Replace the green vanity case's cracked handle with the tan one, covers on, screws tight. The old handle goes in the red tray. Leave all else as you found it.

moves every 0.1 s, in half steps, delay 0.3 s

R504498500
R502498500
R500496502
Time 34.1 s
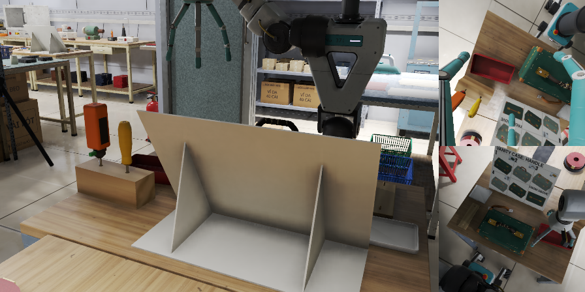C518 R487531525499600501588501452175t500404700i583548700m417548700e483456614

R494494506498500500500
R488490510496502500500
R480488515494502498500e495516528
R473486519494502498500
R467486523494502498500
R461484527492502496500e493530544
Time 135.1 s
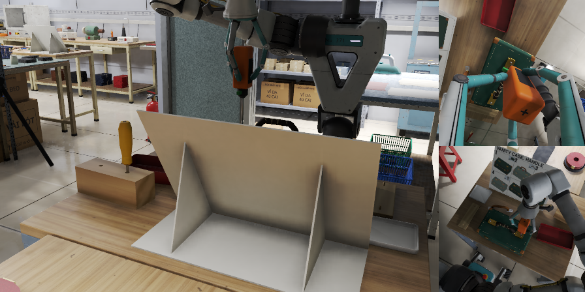C518 R514540515504600507550491586035t500485696i526513699m477515699e462491577

hold
hold
hold
hold
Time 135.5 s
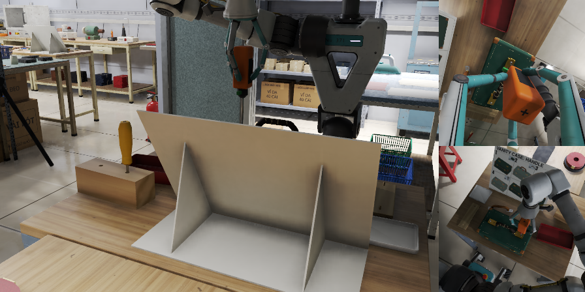C518 R514540515504600507550491586035t500485696i526513699m477515699e462491577

hold
hold
hold
hold
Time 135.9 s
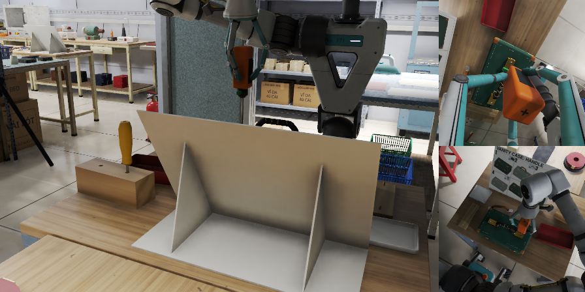C518 R514540515504600507550491586035t500485696i526513699m477515699e462491577

hold
hold
R504498500
R504496500
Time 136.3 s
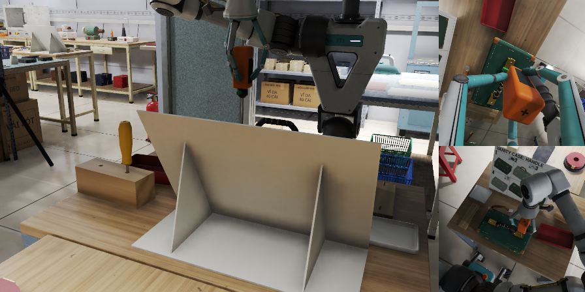C518 R514540515504600507550491586035t500485696i526513699m477515699e462491577

R504494500
R504492502
R504492502
hold
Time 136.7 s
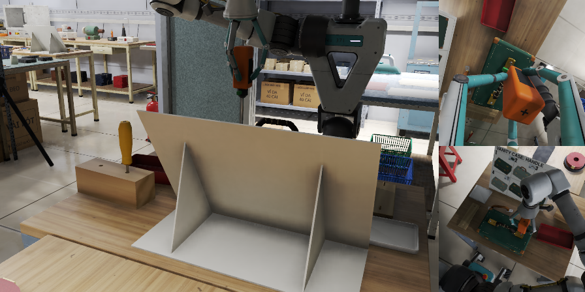C518 R514540515504600507550491586035t500485696i526513699m477515699e462490577

hold
R502494500
hold
hold
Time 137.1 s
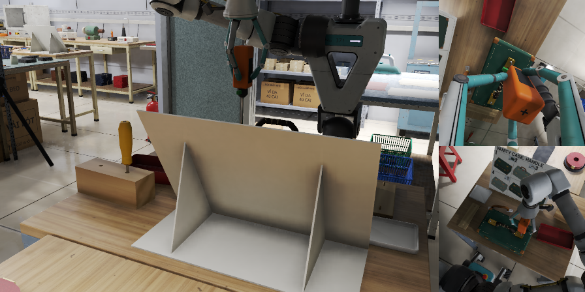C518 R514540515504600507550492586035t500485696i526513699m477515699e462490577

hold
R504492500
R504486500
R506478502
R506468502
R506458502
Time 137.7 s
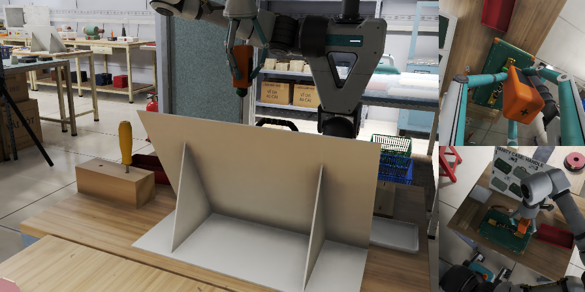C518 R514539515504600507550492586035t500485696i526513699m477515699e462490577

R508450500
R518448495
R530450489
R545458479
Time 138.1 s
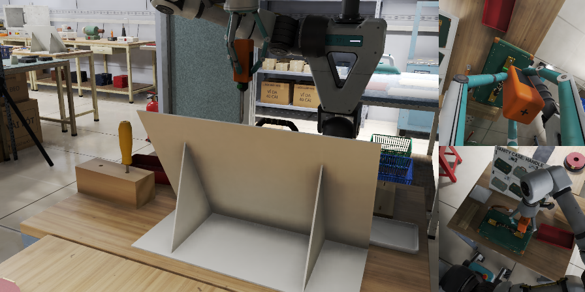C518 R514534515504600507550492586035t500485696i526513699m477515699e463488576

R557468474
R565480472e525470455
R569486472e523476455
R571492474e525476455
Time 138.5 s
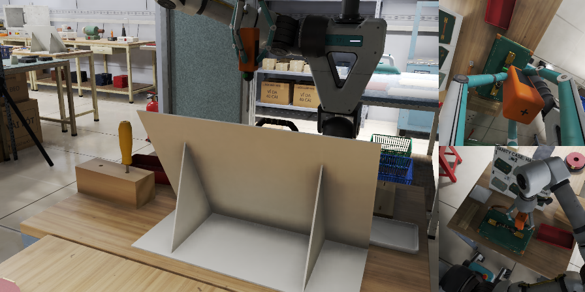C518 R519528513504600507550492586035t500485696i526513699m477515699e465485573

R573492474
R573496472t500525491i462478484m536479485
R573498470
R571498470
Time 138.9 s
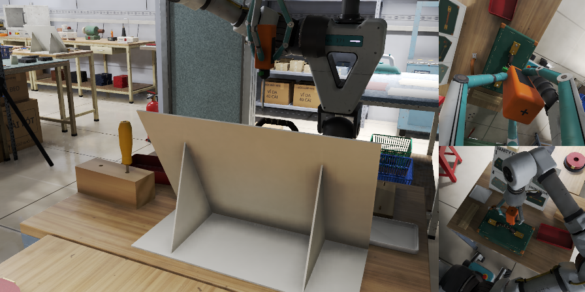C518 R529526508504600507550492586035t500485696i526513699m477515699e469480565

R571498472
R573496472
R573496474
R571500472t500525490i461480484m535478485
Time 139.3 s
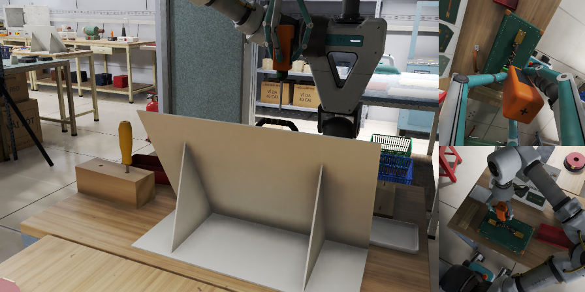C518 R541526503504600507550492586035t500485697i526512699m478515699e475476554

R567506472e535488457
R561518474
R553530476
R541540483
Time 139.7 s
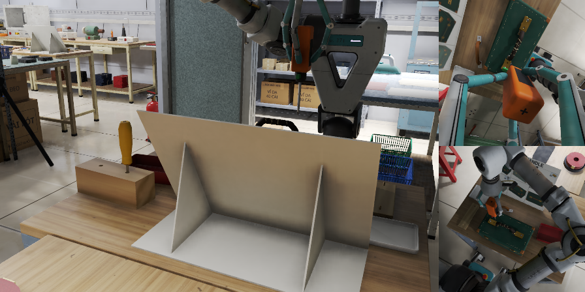C518 R550526499504600507550491586035t500485697i526512699m478515699e480474547

R526546489
R514544496
R506538500
R504528500
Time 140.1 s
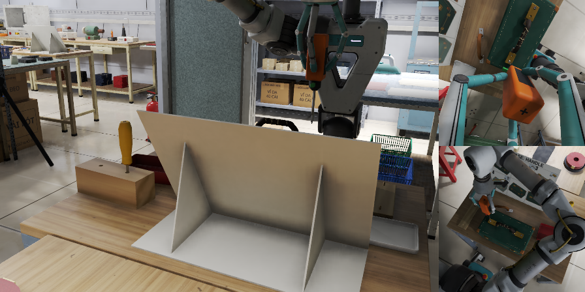C518 R558532495504600507550492586035t500485697i526513699m478515699e485474541

R502518500i460481484m534477485
hold
hold
R504498502
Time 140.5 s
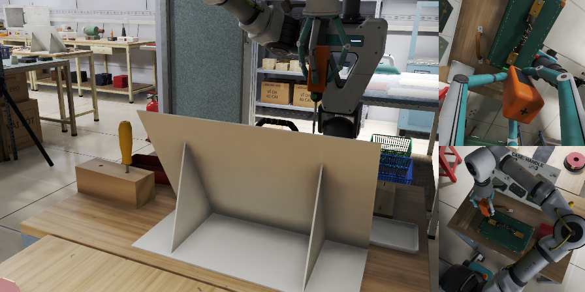C518 R559538494504600507550492586035t500485697i526513699m478515699e485477539

Ri463479484m536480485
hold
hold
R502498502
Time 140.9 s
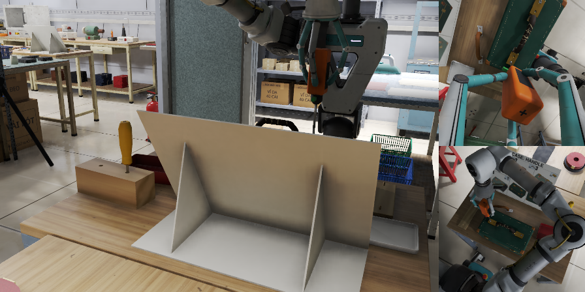C518 R559539494504600507550492586035t500485697i525514699m476513699e484477539

hold
R502502500
R502504500i463478484m537480485
R504504500
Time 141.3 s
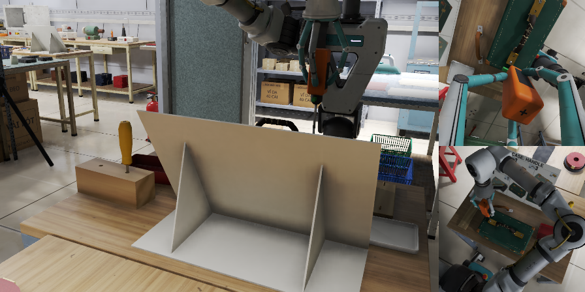C518 R559539494504600507550492586035t500485697i525514699m477514699e484477539

R504504502
R504504502
hold
Rt500526490i461480484m535478485
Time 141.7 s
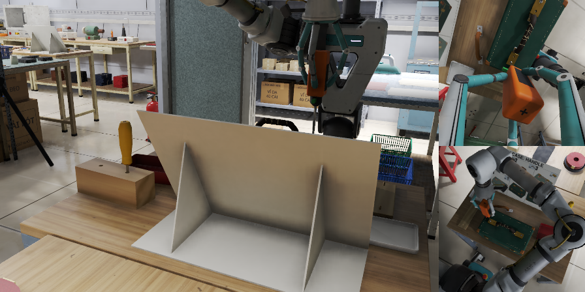C518 R559540494504600507550492586035t500485697i526512699m478515699e484478539

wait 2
R502502500
R502504500
R502506500
R502508502
Ri461481484m534477485
hold
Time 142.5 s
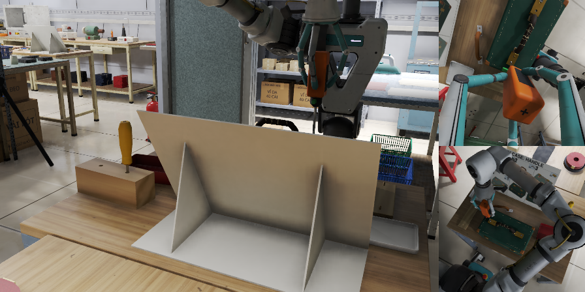C518 R559541494504600507550492586035t500485697i526512699m478515699e484478539

hold
R504508500i463478484m536479485
hold
hold
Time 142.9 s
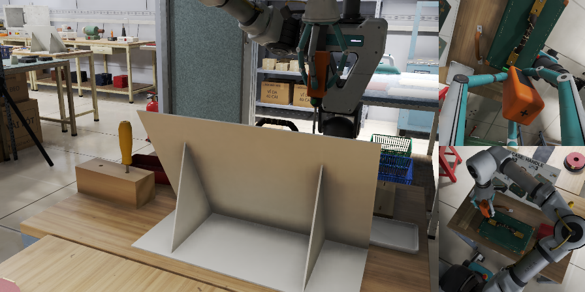C518 R559541494505600507550492586035t500485696i525514699m476514699e484478539

hold
Rm537480485
hold
hold
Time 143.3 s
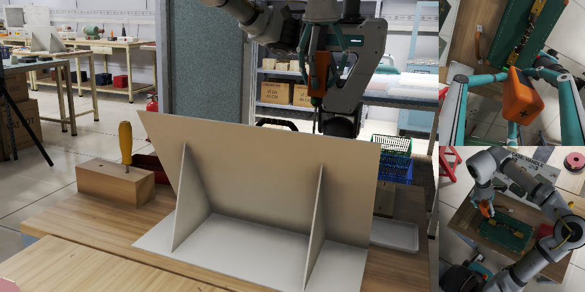C518 R559541494505600507550491586035t500485696i525514699m477514699e484478538

hold
R502508502
hold
hold
